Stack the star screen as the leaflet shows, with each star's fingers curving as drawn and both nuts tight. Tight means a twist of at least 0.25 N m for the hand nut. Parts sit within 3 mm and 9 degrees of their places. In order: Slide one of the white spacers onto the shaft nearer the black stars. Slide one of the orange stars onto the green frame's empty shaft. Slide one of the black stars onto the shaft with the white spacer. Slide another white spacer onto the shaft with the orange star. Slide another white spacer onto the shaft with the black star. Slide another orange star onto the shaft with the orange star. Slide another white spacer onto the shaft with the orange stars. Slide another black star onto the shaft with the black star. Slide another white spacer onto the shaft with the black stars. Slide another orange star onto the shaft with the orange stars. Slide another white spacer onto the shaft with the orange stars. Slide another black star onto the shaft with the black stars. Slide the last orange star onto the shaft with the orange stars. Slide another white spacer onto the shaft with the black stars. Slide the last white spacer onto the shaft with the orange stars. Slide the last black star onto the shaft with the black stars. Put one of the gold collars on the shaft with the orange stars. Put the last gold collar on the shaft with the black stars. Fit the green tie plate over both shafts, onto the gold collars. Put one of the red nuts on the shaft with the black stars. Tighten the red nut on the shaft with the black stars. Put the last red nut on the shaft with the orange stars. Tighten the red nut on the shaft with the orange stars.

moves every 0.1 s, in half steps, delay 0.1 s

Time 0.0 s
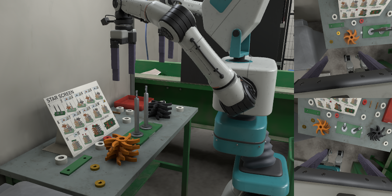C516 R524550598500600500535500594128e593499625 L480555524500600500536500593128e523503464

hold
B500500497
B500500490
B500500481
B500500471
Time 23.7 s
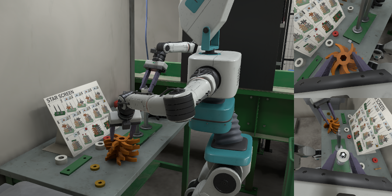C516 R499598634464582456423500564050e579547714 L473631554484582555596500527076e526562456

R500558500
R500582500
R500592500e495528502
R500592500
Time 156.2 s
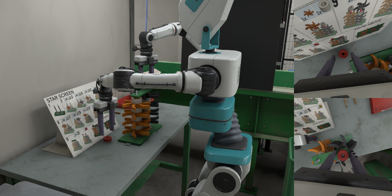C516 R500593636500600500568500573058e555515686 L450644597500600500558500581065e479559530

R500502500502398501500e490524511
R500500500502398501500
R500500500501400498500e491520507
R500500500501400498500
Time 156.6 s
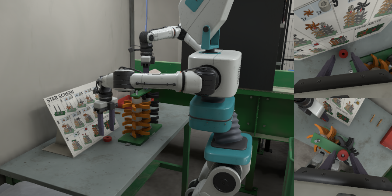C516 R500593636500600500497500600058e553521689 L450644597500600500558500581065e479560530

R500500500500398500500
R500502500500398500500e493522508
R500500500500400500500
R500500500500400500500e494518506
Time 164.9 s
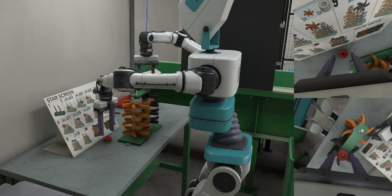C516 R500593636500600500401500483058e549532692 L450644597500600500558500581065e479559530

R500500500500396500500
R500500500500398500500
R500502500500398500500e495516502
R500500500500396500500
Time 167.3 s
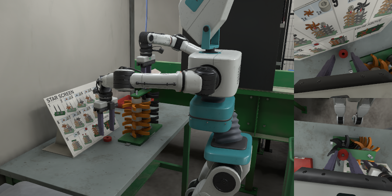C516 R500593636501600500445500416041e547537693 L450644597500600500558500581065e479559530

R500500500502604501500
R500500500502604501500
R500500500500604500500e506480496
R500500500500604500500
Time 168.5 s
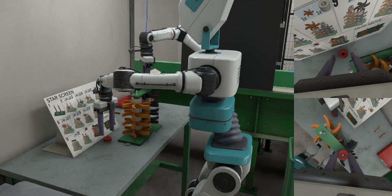C516 R500594636500600500485500599041e552524690 L450644597500600500558500581065e479560530

R500500500500604500500
R500500500500604500500
R500500500500604500500e510472484
R500500500500604500500
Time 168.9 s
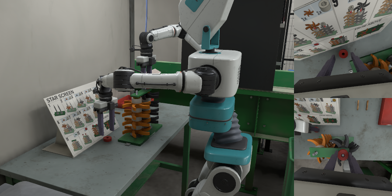C516 R500594636500600500560500580041e554519688 L450644597500600500558500581065e479559530

R500500500500604500500
R500500500500604500500e510470478
R500500500500604500500
R500500500500604500500
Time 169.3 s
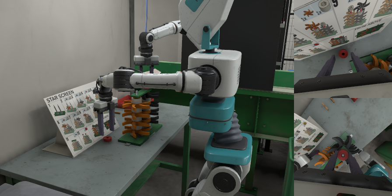C516 R500594636500600500599500512041e556512683 L450644597500600500558500581065e479559530

R500500500500580500500e508476477
R500500500500538500500
hold
hold
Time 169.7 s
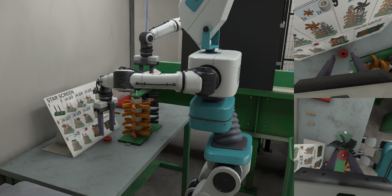C516 R500594636500600500594500466041e558507680 L450644597500600500558500581065e479560530

R500500500500500500517
hold
hold
hold
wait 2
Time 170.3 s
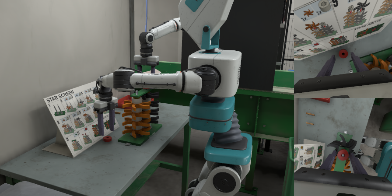C516 R500594636500600500594500466058e558507679 L450644597500600500558500581065e479559530

R500500500500492500500
R500500500500456500500
R500500500500418500500
R500500500500402500500e491526520
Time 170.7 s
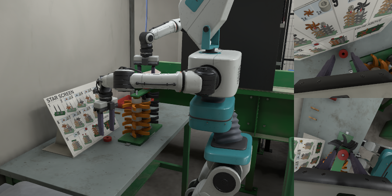C516 R500594636500600500599500489058e558509681 L450644597500600500558500581065e479559530

R500500500500400500500
R500500500500398500500
R500500500500398500500e490526516
R500502500500400500500
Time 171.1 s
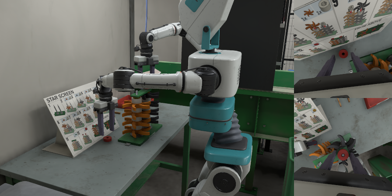C516 R500594636500600500579500562058e555515686 L450644597500600500558500581065e479560530

R500500500500400500500
R500500500500398500500e490522511
R500500500502398501500
R500500500502400501500
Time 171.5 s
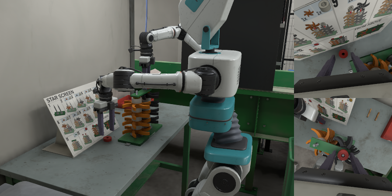C516 R500594636500600500512500599058e553521689 L450644597500600500558500581065e479559530

R500502500500400500500e491522507
R500502500501398498500
R500500500501398498500e492520505
R500500500500398500500
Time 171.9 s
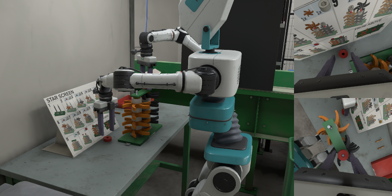C516 R500594636500600500439500579058e551526691 L450644597500600500558500581065e479559530

R500500500500400500500e495518507
R500500500500400500500
R500500500500398500500
R500500500500398500500e494518504
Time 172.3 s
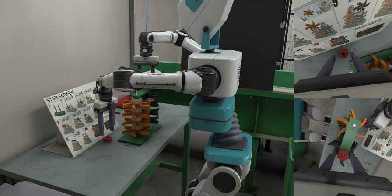C516 R500594636500600500401500513058e549531692 L450644597500600500558500581065e479560530

R500500500500400500500
R500500500500400500500e495514502
R500500500500398500500
R500500500500398500500
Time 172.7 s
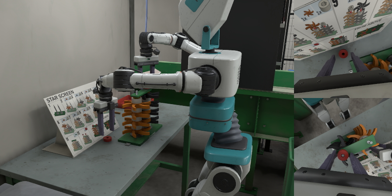C516 R500594636500600500420500440058e548535693 L450644597500600500558500581065e479559530

R500502500500398500500e495516502
R500500500500398500500
R500500500500400500500
R500500500500400500500e496514501
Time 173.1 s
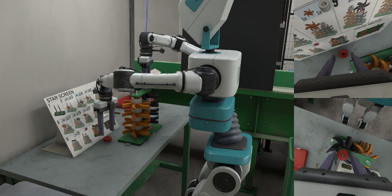C516 R500594636500600500486500401058e547539693 L450644597500600500558500581065e479559530

R500500500500406500500
R500500500500442500500
R500500500500480500500
hold
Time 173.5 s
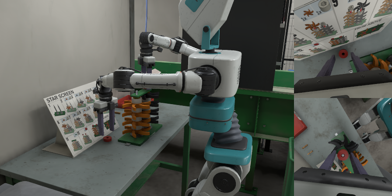C516 R500594636500600500540500408058e546542693 L450644597500600500558500581065e479560530

hold
R500500500500500500460
R500500500500500500460
R500500500500502500460
hold
R501500498500500500460
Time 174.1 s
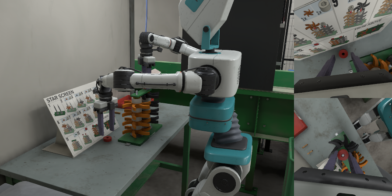C516 R500594636500600500540501408042e546542693 L450644597500600500558500581065e479560530

R501500498500500500490
R501500498500506500490
R501500498500542500490e503490499
R501500498500582500500
R501500498500598500500e506484500
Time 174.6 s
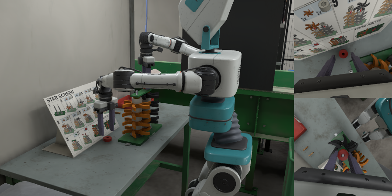C516 R500594636500600500527500404042e546541693 L450644597500600500558500581065e479560530

R501500498500602500500
R501500498500602500500e505482498
R499500497500600500500
R499500497500600500500e507482498
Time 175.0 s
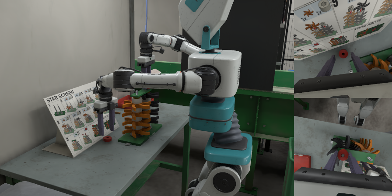C516 R500594636500600500453500412042e547537693 L450644597500600500558500581065e479560530

R499500497500602500500
R499500497500602500500
R499500497500600500500e506480496
R499500497500600500500
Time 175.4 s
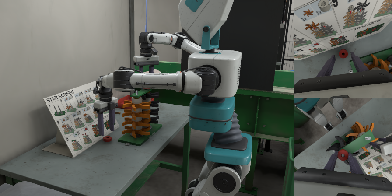C516 R500594636500600500404500471042e548534692 L450644597500600500558500581065e479560530

R498500499500602500500
R498500499500602500500e508478495
R498500499502602501500
R498500499502600501500
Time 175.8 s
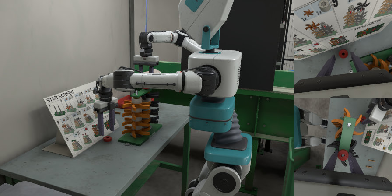C516 R500594636500600500411500546042e550529692 L450644597500600500558500581065e479560530

R498500499500600500500e509476493
R498500499500602500500
R498500499502602501500
R498500499502600501500e508476490
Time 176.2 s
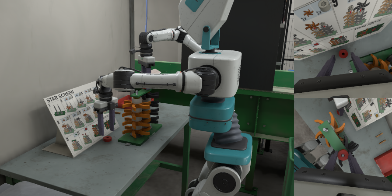C516 R500594636501600500469500595042e552525690 L450644597500600500558500581065e479560530

R498500499502600501500
R498500499502602501500e509474486
R500500500502602501500
R500500500502600501500e510472484
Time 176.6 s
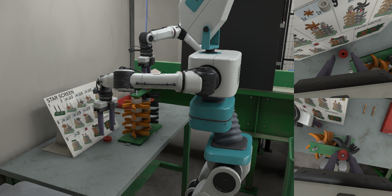C516 R500594636500600500545500589042e553520688 L450644597500600500558500581065e479560530

R500500500502600501500
R500500500500602500500e509472480
R500500500500602500500
R500500500500600500500
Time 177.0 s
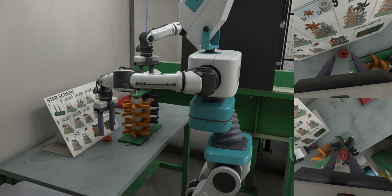C516 R500594636500600500595500532042e556514684 L450644597500600500558500581065e479560530

R500500500500594500500e508472477
R500500500500558500500
hold
R500500500500502500500
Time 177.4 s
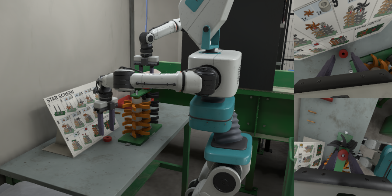C516 R500594636500600500595500469042e558509681 L450644597500600500558500581065e479559530

hold
R500500500500500500516
hold
hold
hold
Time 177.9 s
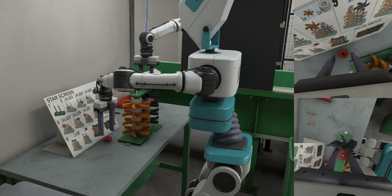C516 R500594636500600500595500469052e558508681 L450644597500600500558500581065e479559530

R500500500500492500500
R500500500500454500500
R500500500500414500500
R500502500500398500500e489526519
